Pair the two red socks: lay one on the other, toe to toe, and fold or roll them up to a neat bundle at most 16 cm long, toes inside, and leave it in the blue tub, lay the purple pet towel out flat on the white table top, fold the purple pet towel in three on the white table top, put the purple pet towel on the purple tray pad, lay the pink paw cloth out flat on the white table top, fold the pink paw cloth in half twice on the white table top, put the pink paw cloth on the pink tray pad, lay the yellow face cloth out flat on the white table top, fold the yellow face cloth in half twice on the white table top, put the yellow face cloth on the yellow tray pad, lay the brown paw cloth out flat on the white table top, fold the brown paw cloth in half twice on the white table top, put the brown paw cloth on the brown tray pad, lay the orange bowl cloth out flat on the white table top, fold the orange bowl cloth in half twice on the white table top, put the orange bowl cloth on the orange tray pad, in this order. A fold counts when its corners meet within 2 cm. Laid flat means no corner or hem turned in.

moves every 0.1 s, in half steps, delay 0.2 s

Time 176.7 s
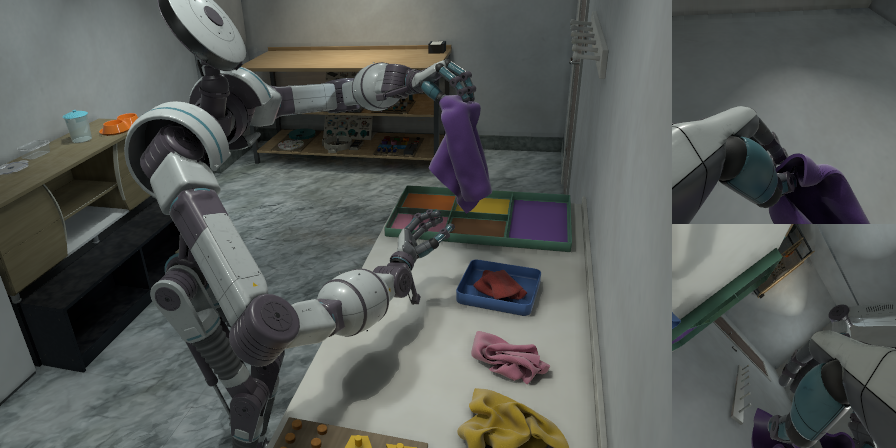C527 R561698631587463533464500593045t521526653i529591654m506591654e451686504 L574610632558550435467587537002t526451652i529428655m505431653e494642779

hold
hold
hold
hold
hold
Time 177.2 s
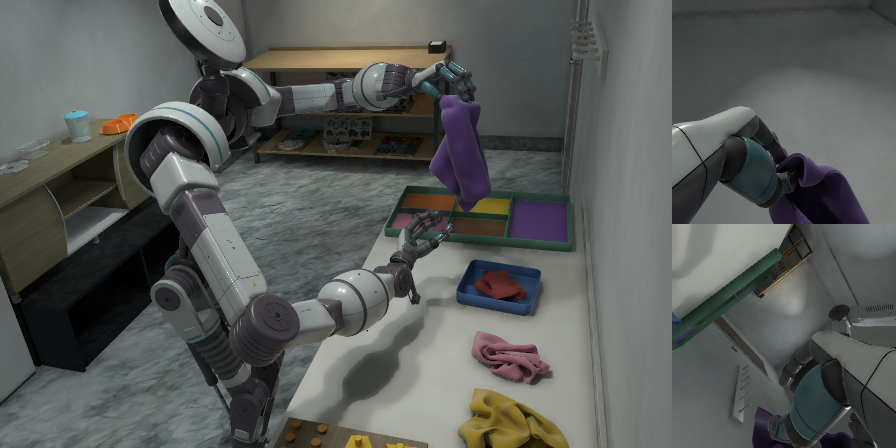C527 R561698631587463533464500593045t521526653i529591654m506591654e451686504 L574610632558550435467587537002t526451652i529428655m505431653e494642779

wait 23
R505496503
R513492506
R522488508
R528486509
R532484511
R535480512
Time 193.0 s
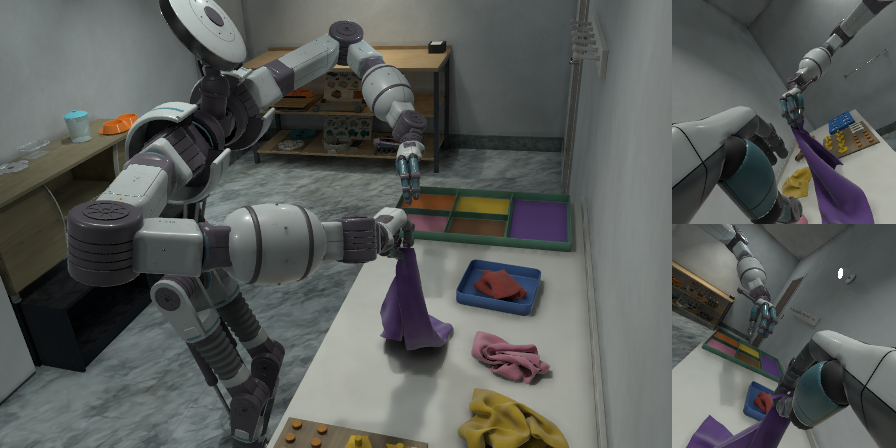C527 R524670552526587542546450574000t518551651i529567654m506568654e400611467 L538672629499582443502557582061t521483653i530402654m506402654e500596774

R508432513518510487500 L510480559502494500500e453512543
R512432512518510487500 L517500562504490501500e453524545
R516428511518512487500 L523508563506488501500e454526540
R514444510518512487500 L526534569509488503500e460538537
R514432512518510485500 L532526569506488501500e457538536
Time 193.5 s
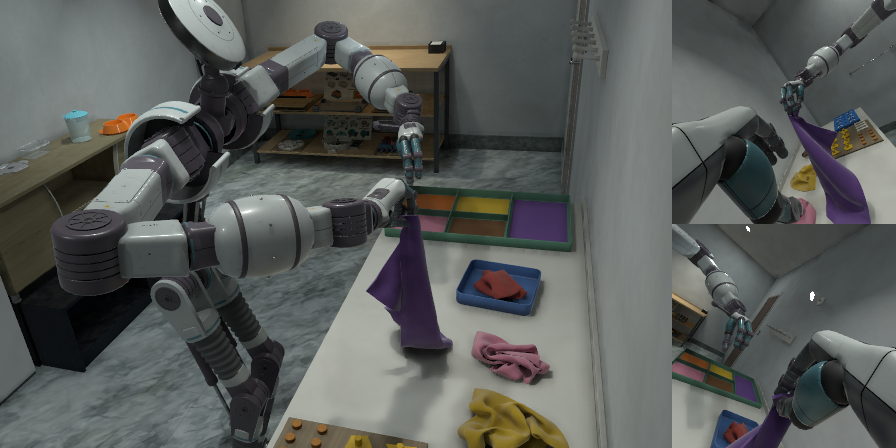C527 R528651556541575552546434559000t518552651i529567654m506568654e393616467 L542667646502584445496555583061t521483653i530402654m506402654e486599786

R513438514518510485500 L530534570506486501500e457540534
R513438516518510485500 L528536568508486501500e460538529
R513442514516512487500 L525538565510484500500e460534527
R512446512514512487500 L523538561511480502500e460532525
R510444512512512486500 L522534555511480502500e461526523
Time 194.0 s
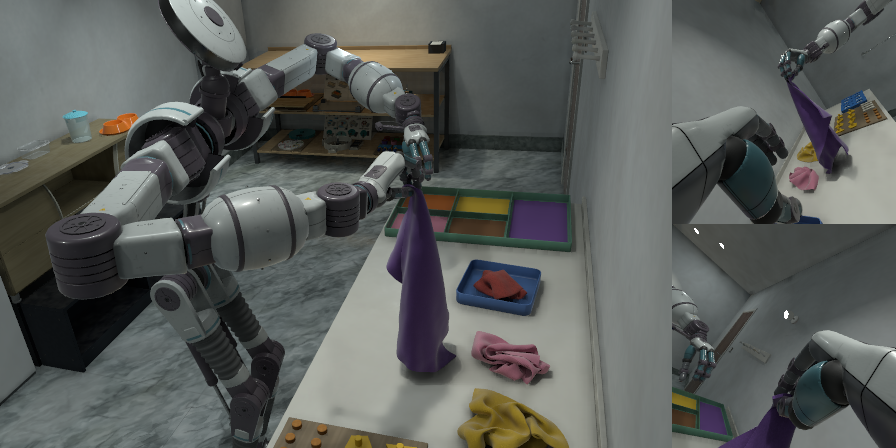C527 R532633559555561558542421544000t518552651i529567654m506568654e392617467 L550675664508587451485549586061t521483653i530402654m506402654e475609795

R510454510510512488500 L519536550509482503500
R508464509508510490500 L515528540508484501500e472520515
R505476507507506493500 L509524529506488501500
R503486504 L505514515
hold
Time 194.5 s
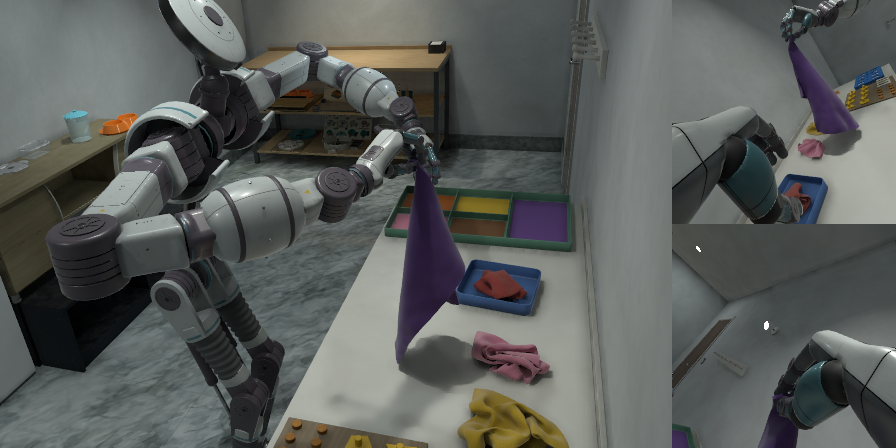C527 R535622562565551557538414534000t518552651i529566654m506568654e392617467 L554684676513590459471543586061t521483653i530402654m506402654e468615799

hold
hold
L500500500
hold
hold
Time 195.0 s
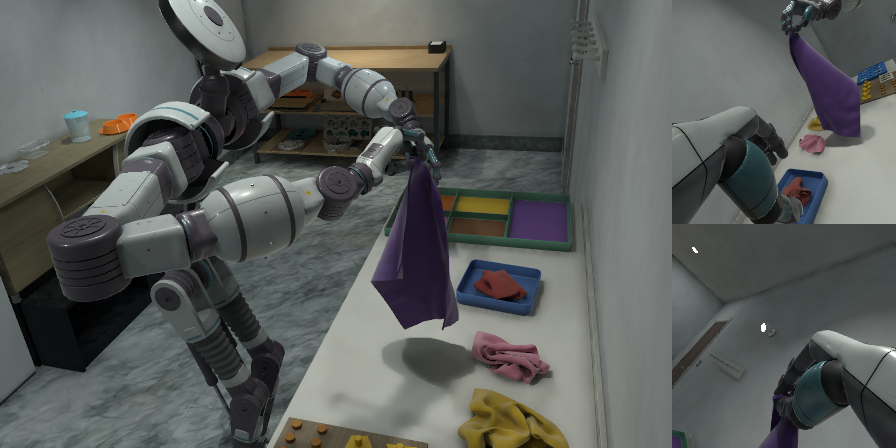C527 R535621562565550557537413533000t518552651i529566654m506568654e393617467 L555684677514591460471543586061t521483653i530402654m506402654e467615800

hold
hold
hold
hold
hold
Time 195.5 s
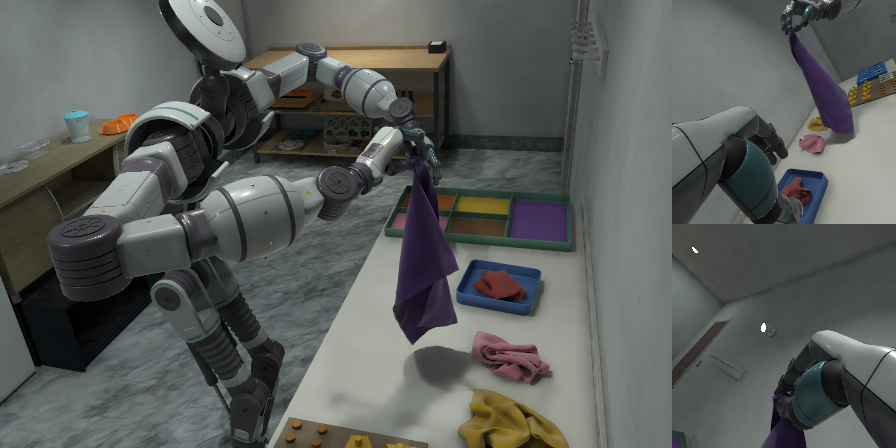C527 R535621562565550557537413533000t518552651i529566654m506568654e393617467 L555684677514591460471542586061t521483653i530402654m506402654e467615800

hold
hold
hold
hold
hold
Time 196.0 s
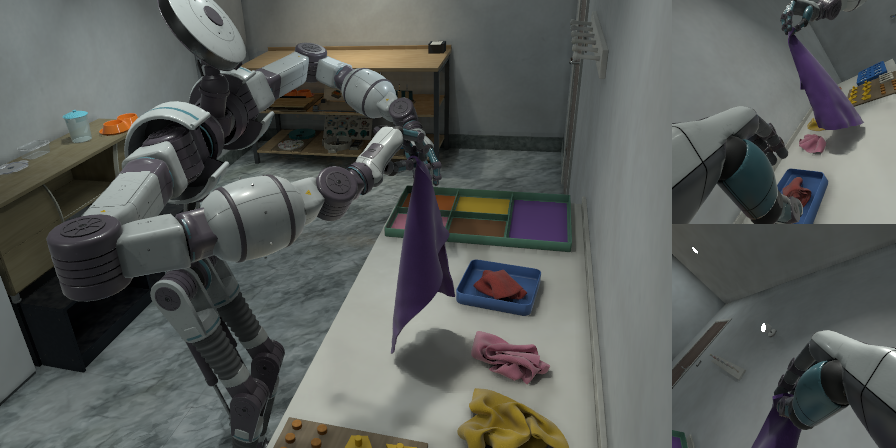C527 R535621562565550557537413533000t518552651i529566654m506568654e393617467 L555684677514591460471543586061t521483653i530402654m506402654e467615800

hold
hold
hold
hold
hold
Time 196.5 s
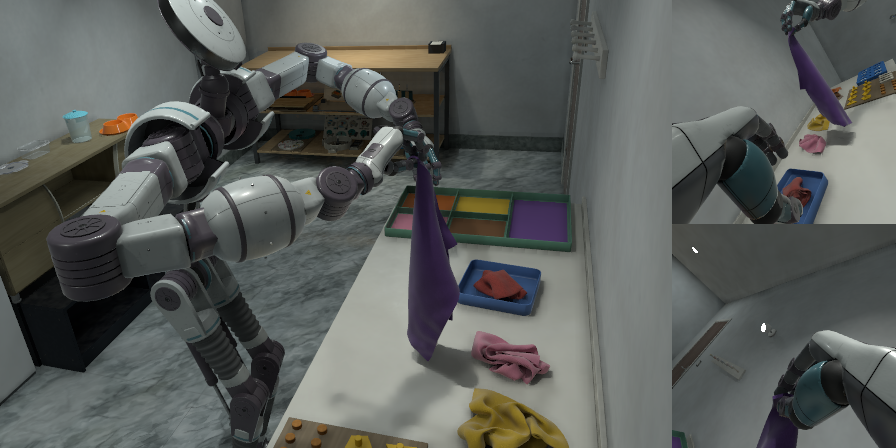C527 R535621562565550557537413533000t518552651i529566654m506568654e393617467 L555684677514591460471543586061t521483653i530402654m506402654e467615800

hold
hold
hold
hold
hold
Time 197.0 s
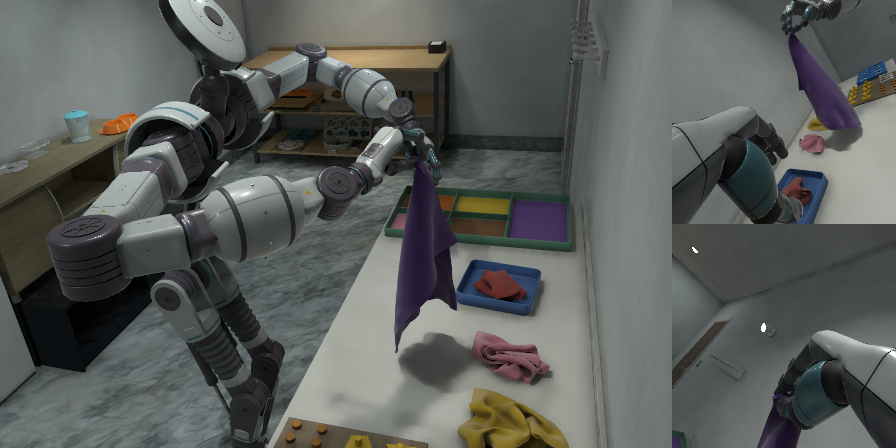C527 R535621562565550557537413533000t518552651i529566654m506568654e393617467 L555684677514591460471543586061t521483653i530402654m506402654e467615800

hold
hold
hold
hold
hold
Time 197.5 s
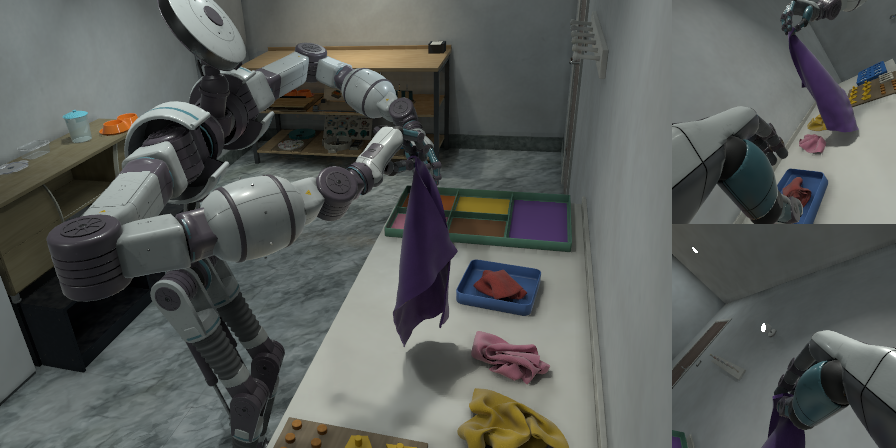C527 R535621562565550557537413533000t518552651i529566654m506568654e393617467 L555684677514591460471543586061t521483653i530402654m506402654e467615800

hold
hold
hold
hold
hold
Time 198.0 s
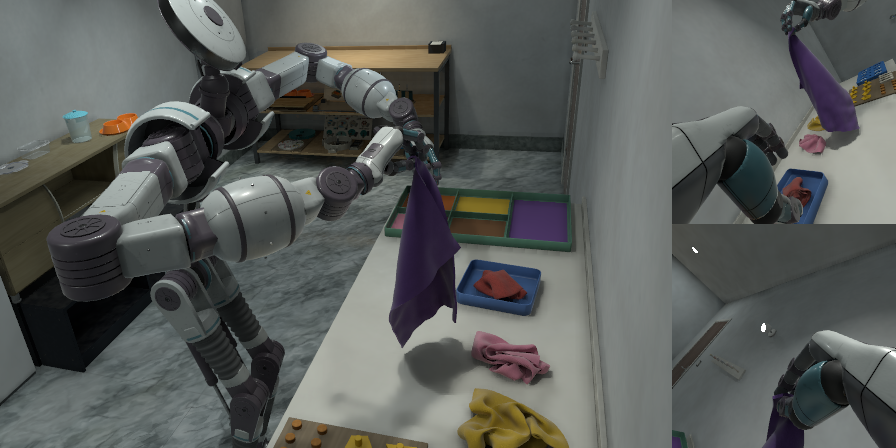C527 R535621562565550557537413533000t518552651i529566654m506568654e393617467 L555684677514591460471543586061t521483653i530402654m506402654e467615800

hold
hold
hold
hold
hold
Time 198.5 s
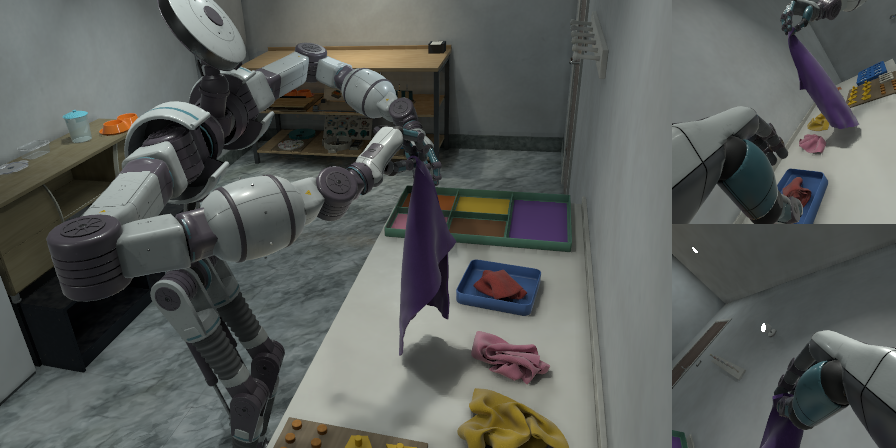C527 R535621562565550557537413533000t518552651i529566654m506568654e393617467 L555684677514591460471543586061t521483653i530402654m506402654e467615800

hold
R501500508500496500500 L504500501500502500500
R503500518500490500500 L510500500498506498500
R507500529498482500500 L516502501496510499500
R510500537496478503500 L520502501494512501500
